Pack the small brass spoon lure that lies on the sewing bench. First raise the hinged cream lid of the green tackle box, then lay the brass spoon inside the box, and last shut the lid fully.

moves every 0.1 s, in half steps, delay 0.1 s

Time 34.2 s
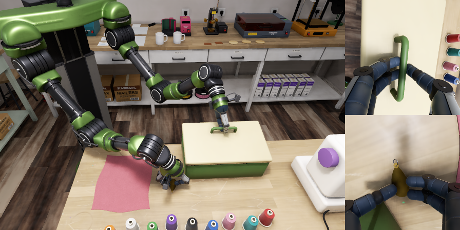C541 R500690364503600506402502519013t500483629i512514630m488514630e413663409 L554649403527593475506472404002t500511646i512490647m488493646e485656480

R481432509489486493500 L499450463532500502500
R469438515485476496500 L500454459532500502500
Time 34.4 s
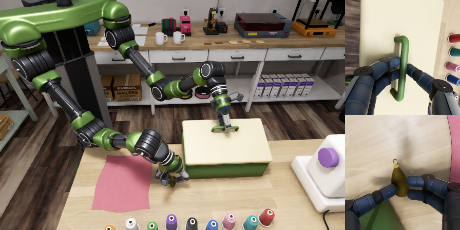C541 R499684364505600503402504518013t500483628i512513630m488514630e413663409 L554645400527595483506481402002t500511646i512490647m488493646e487649475

R460444518481466501500 L498458460529500501500
R453450521479462503500 L497464466525500500500
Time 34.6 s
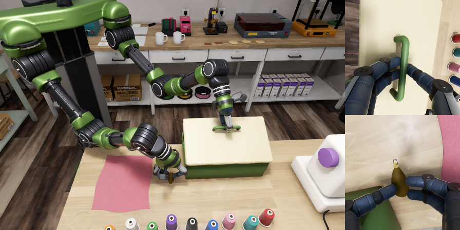C541 R497679365506600499401506510013t500483628i512513630m488514630e412664409 L555642396526596492506490401002t500511646i512490647m488493646e488641470

R453454521478460505500 L496474476517500498500t500495498i500505498m500503499
R457458522478458505500 L495480486t500499500i500499500m500500501
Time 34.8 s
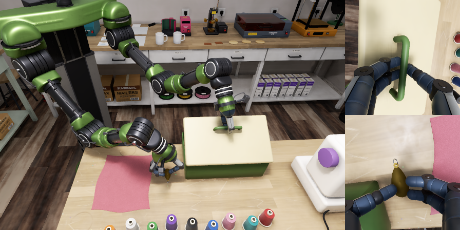C541 R493675366506600494400506499013t500483628i512513630m488514630e411665410 L555640394526597499506498400002t500511646i512490647m488493646e488633466

R467464522478458505500 L497484495t500501500i500498500m500498500
R481474524476458504500 L498482501498500499500t500502500i500497500m500498500
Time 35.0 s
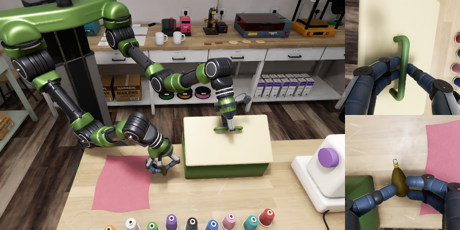C541 R490672368506599488401504487013t500483628i512513630m488514630e410667411 L555639392526596502506500400005t500513646i512489647m488492647e488630464

R494482523477458502500 L501474513489500501500t500500499i500501499m500501498
R502488523477458502500 L504462530477500500500t500500499i500500499m500501498
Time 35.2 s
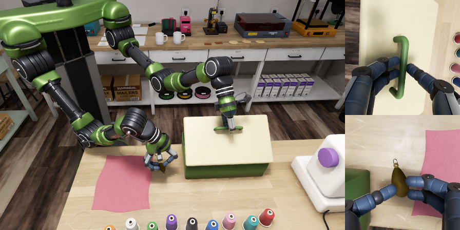C541 R489670370507598482403502475013t500483628i512513630m488514630e410668412 L555637392526596501506499400010t500515647i512487647m488489647e488629464

R507490522477458500500 L508452548467500500500t500506499i500494500m500494499
R510490525479458501500 L506446564459500498500t500516498i500485500m500483500
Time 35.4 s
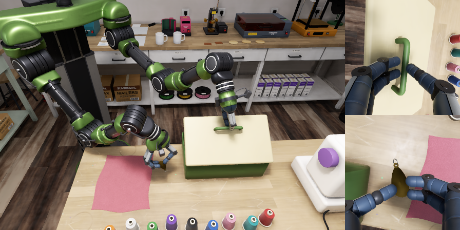C541 R489669371509597476407499463013t500483628i512513630m488514630e410668413 L555634394526596495506493400008t500514646i512488646m488490646e489630465

R511488528479458501500 L506454566455502497500t500507499i500493500m500491500
R513486528477458500500 L505474561453502496500t500510500i500489500m500488501
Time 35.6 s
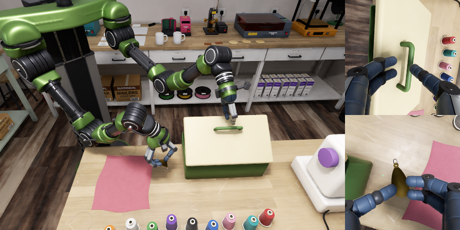C541 R490668373512595471412496452013t500483628i512513630m488514630e410669415 L556630399527595483506481402027t500524645i512480647m488481646e491635469

R513488528478458498500 L505496553453502498500t500513501i500485500m500484501
R513488528478458498500 L501508550453500498500t500514500i500485500m500484500
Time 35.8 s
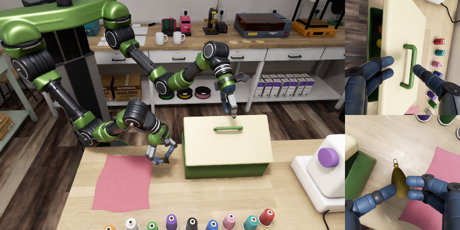C541 R491667375515593467419493442013t500483628i512513630m488514630e410669416 L557628404528591470505468405034t500527645i512475647m488476646e492641475

R513486530478458496500 L500518541453500498500m500489500
R515486531478458496500 L496526530455500497500t500504500i500495500
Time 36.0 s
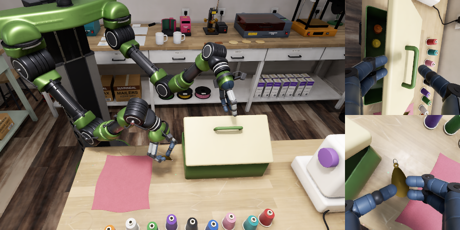C541 R493667377520591463426489434013t500483628i512513630m488514630e410670417 L557628407529586458505455411054t500537646i512465647m488465647e492648481

R514484533478458496500 L495540511461502498500
R514484535480458497500 L498554493466500497500
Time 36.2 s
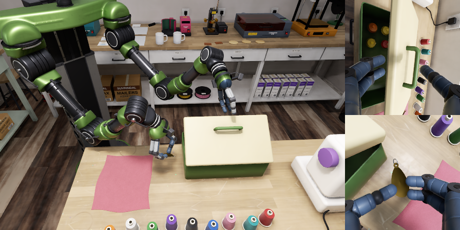C541 R494665380526588460434486426013t500483628i512513630m488514630e410670418 L557631409529580448504444417059t500539645i512463647m488463647e490655486

R516484535480458497500 L498554477473500499500
R515486537481458495500 L498536467480500499500
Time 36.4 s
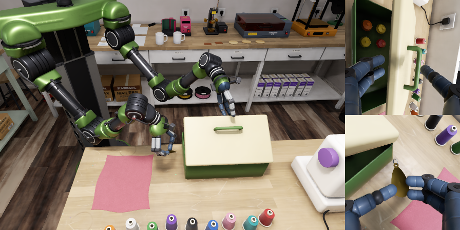C541 R496664383531585458444481420013t500483628i512513630m488514630e410671420 L557635409529575440504437423060t500539646i512462647m488463647e487661490

R515484539479458494500 L500506461
R514484541479458494500 L499478456498500499500
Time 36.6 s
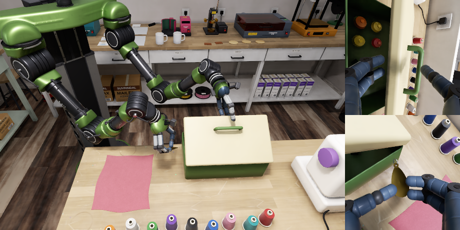C541 R498663386538582458453477414013t500483628i512513630m488514630e410671421 L557638406530571436504432426060t500539646i512462647m488463647e485665491

R513484538481462495500 L501456451504500501500
R510488534485468494500 L500442446508500500500
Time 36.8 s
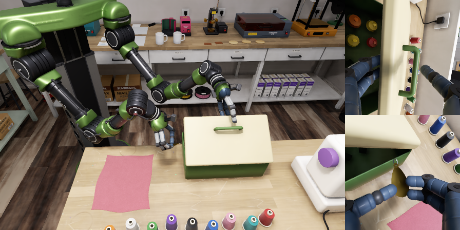C541 R499662389544579457464472411013t500483628i512513630m488514630e410671422 L558636402529571436504432427062t500539646i512460647m488461647e485664490

R505490522491478496500 L499438440510500501500
R501494511 L499438434511500499500i500503500
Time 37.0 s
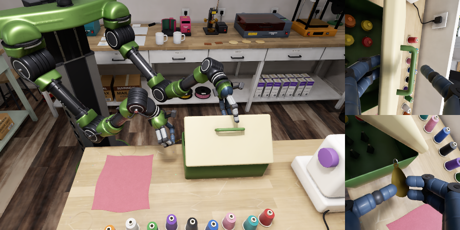C541 R500661392549576458471469409013t500483628i512513630m488514630e410672423 L558632398529573438504434425062t500539646i512460647m488460647e487659486

R499496504498494499500 L499442432510498501500
L500446430511498499500i500504500m500503500
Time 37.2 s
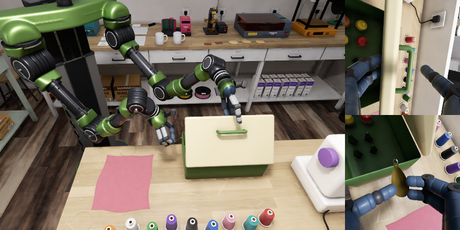C541 R501660392551576459474468409013t500483628i512513630m488514630e410672424 L558627392529575440504437423062t500539646i512460647m488460647e489654482

L500454428510500501500i500504499m500504499
L501462426511500499500
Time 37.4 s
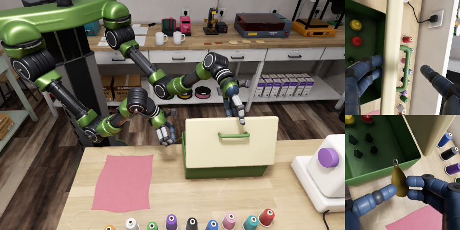C541 R501660393551576459475468409013t500483628i512513630m488514630e410672424 L559623386529577443505439421062t500539646i512461647m488460647e490647477

L501470426510500501500m500505499
L501478426508500500500
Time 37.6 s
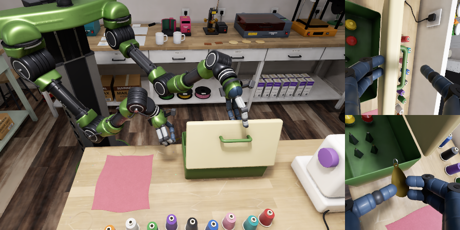C541 R501660393551576459475468409013t500483628i512513630m488514630e410672424 L559621380529578445505442419060t500539646i512463646m488461647e491641473

L500486430508500500500
L498492435506500500500
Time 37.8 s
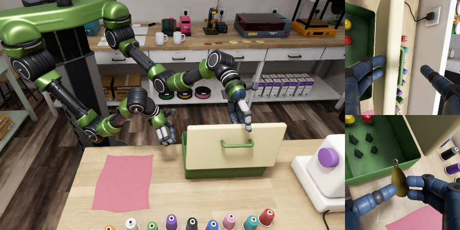C541 R501660393551576459475468409013t500483628i512513630m488514630e410672424 L559619374528580447505444417060t500539646i512463646m488461646e491634469

L497496448507500498500i500499501m500504500
L498498462
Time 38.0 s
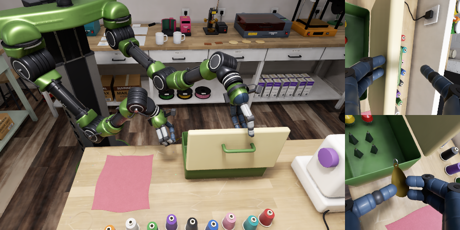C541 R501660393551576459475468409013t500483628i512513630m488514630e410672424 L560619369528581449505446416060t500539646i512464646m488461646e491628466

L496500476502500499500m500505500
hold
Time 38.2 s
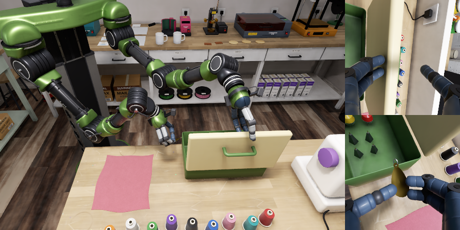C541 R501660393551576459475468409013t500483628i512513630m488514630e410672424 L560619366529582450504447415060t500539646i512462647m488462646e490624464

hold
L496498499
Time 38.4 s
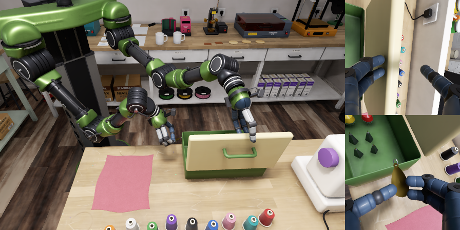C541 R501660393551576459475468409013t500483628i512513630m488514630e410672424 L560619365529582450504447415060t500539646i512462647m488463647e490623463

hold
hold
Lm500502500
hold
hold
R498498499
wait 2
R516502496501500504500
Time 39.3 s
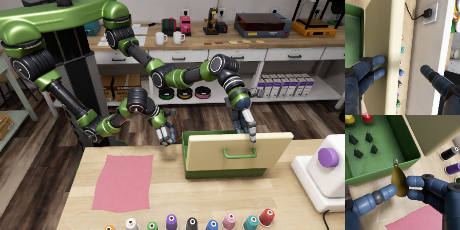C541 R501660393551576459475468409013t500483628i512513630m488514630e410672424 L560619364529582450504447415060t500539646i512462647m488463647e490623463

R537506491504500509500 Lm500501500
R568510487506500516500
